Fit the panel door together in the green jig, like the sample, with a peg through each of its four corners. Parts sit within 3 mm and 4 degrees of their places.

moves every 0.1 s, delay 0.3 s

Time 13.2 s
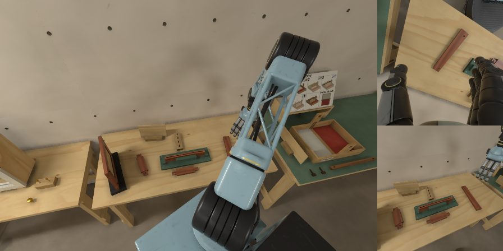C548 R593725448500600500419500442153t500408676i530590678m500590678r470590678e575564379

hold
R494501498
R486503495
R475505490500501500500
R466508486500502500500
R460509484500502500500
R458509483500502500500
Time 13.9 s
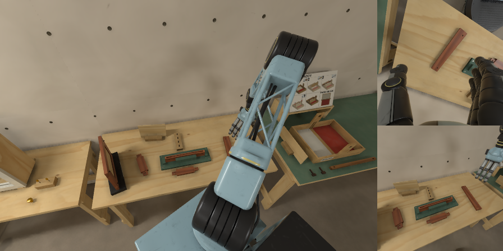C548 R590725446500600500419500442153t500408676i530590678m500590678r470590678e574563379

R458508483
R459509482500502500500
R459510483
R459510483499502500500
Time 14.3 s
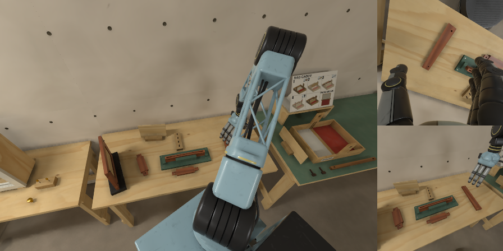C548 R574729440500600500417500444153t500408676i530590678m500590678r470590678e566560382

R459509483499502500500
R459508483
R460508484500501500500
R460509484500502500500
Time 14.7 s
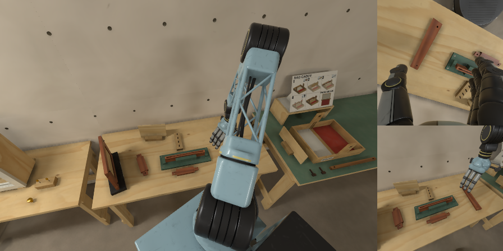C548 R557733433500600500416500446153t500408676i530590678m500590678r470590678e554558385

R460510483
R460510483500502500500
R465508486
R473506489
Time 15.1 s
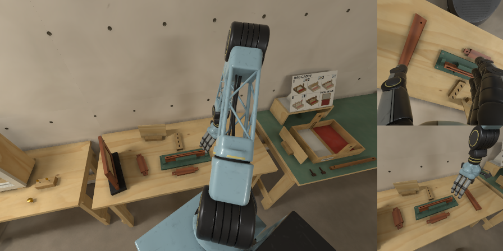C548 R540737426500600500414500449153t500408676i530590678m500590678r470590678e541558388

R483504493
hold
R499500499500501501500
hold
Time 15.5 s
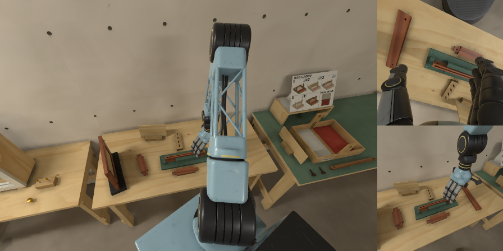C548 R527740421501600500413501450153t500408676i530590678m500590678r470590678e529559390

hold
R498500500
R489501499
R479502497
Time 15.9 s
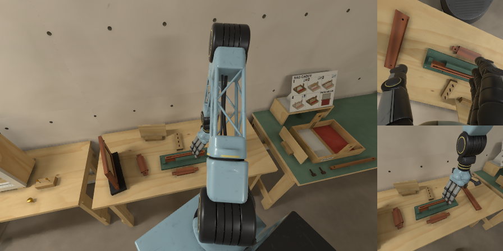C548 R526740420500600500413500451153t500408676i530590678m500590678r470590678e528559391

R467504495500501500500
R458505493
R453506491500501499500
R453506490500501499500
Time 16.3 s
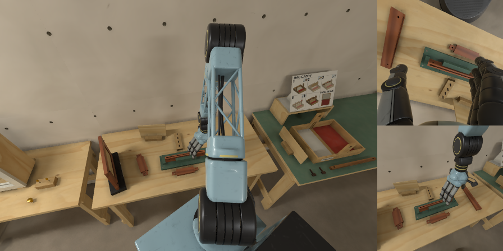C548 R520741420500600500413500451153t500408676i530590678m500590678r470590678e525559391

R454506489500502500500e456505497
R454505489
R454505490500501500500
R454504491500501500500
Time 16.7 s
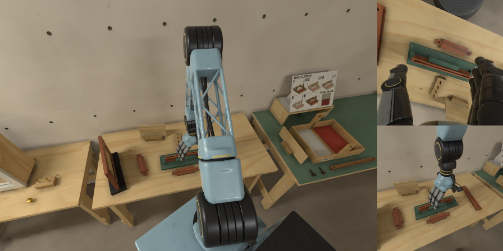C548 R502743416500600500412501453153t500408676i530590678m500590678r470590678e509561391

R454505491500502500500
R457505492
R464505493
R474504495
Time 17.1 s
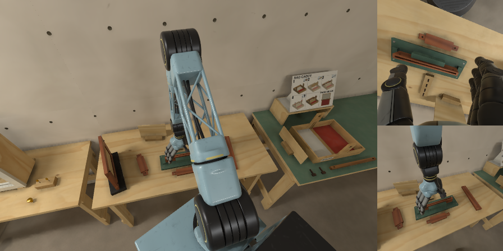C548 R483745412500600500411500455153t500408676i530590678m500590678r470590678e492563389

R487502498500501501500
R496500500
hold
hold
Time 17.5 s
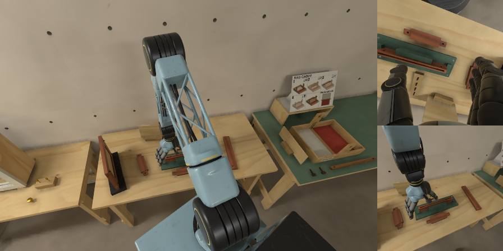C548 R469747410501600500410501455153t500408676i530590678m500590678r470590678e479565386

R490502500t500501500i500499500m500499500r500499500
R479505501t500505500i500495500m500495500r500495500
R465509501t500508500i500492500m500492500r500492500
R457511500t500510500i500490500m500490500r500490500
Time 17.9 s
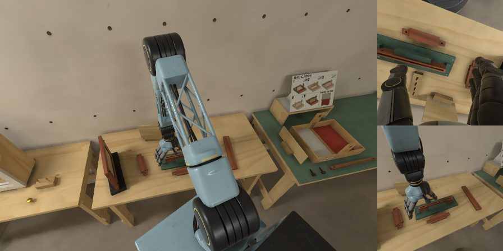C548 R468747410500600500410500456153t500408676i530590678m500590678r470590678e479565386

R453511500t500510499i500490499m500490499r500490499
R454511501t500509499i500489499m500489499r500489499
R454511502t500507500i500489500m500489500r500489500e465517488
R454512503t500506500i500489500m500489500r500489500
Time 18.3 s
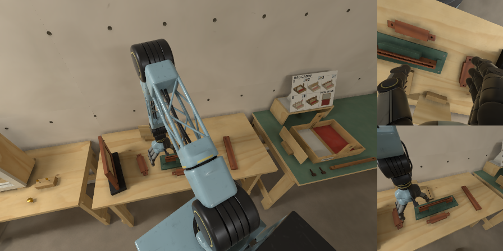C548 R454751410500600500410500456140t500417676i530580679m500580679r470580679e469569384

R454513504t500506500i500489500m500489500r500489500
R456515506t500507500i500490500m500490500r500490500
R458519508t500508499i500495500m500495500r500495500
R460522509t500509499i500497500m500497500r500497500
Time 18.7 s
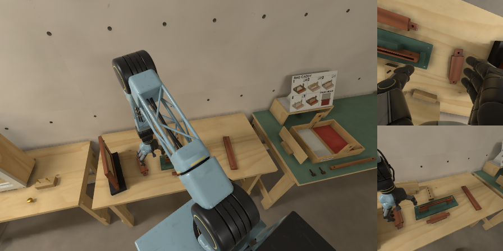C548 R435756411500600500410500456118t500425676i530567678m500567678r470567678e455576379

R467519509t500507500i500499500m500499500r500499500
R477513507t500502501i500495500m500495500r500495500
R489507503t500499500i500499500m500499500r500499500
Rt500502500
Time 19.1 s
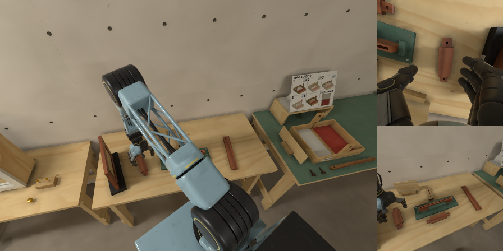C548 R417764414500600500410500456103t500434676i530560678m500560678r470560678e444588376

R500500500t500504500i500499500m500499500r500499500
R500499500500500500500t500504500i500501500m500501500r500501500
hold
hold
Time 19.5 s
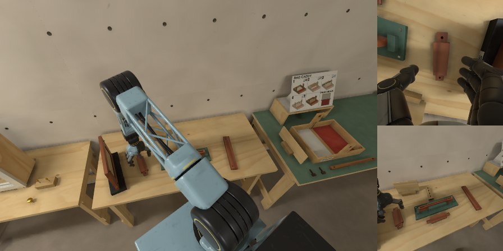C548 R413767416500600500410500456099t500436676i530558678m500558678r470558678e441593375

R499506500t500502500i500498500m500498500r500498500
R497513501t500505500i500494500m500494500r500494500
R495522502t500508500i500491500m500491500r500491500
R494528504t500511500i500495500m500495500r500495500
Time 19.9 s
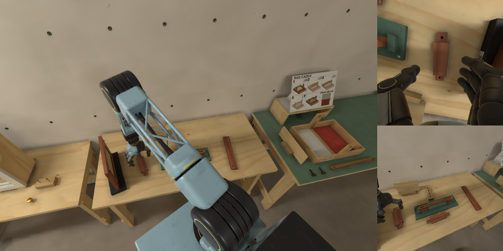C548 R413767416500600500410500456097t500439676i530558678m500558678r470558678e441593375

R496532503t500509500i500495500m500495500r500495500
R498531502t500498500i500498500m500498500r500498500
R500525501t500502500i500494500m500494500r500494500
R501518501i500499500m500499500r500499500
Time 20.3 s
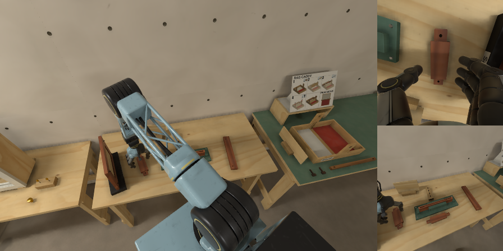C548 R411777417500600500410500456082t500447676i530551678m500551678r470551678e439601376

R501509501t500502500i500499500m500499500r500499500
Rt500509499i500496500m500496500r500496500
Rt500501500i500499500m500499500r500499500
Rt500502500i500498500m500498500r500498500
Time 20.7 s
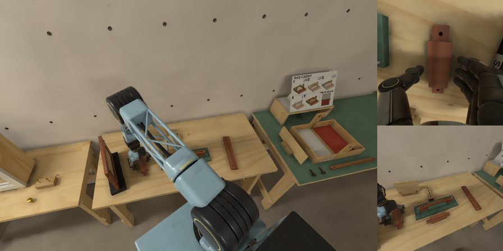C548 R411786417500600500410500456076t500449676i530548678m500548678r470548678e439611378

Rt500499500i500501500m500501500r500501500
R500501500
R500502499
R500503499
R500503500
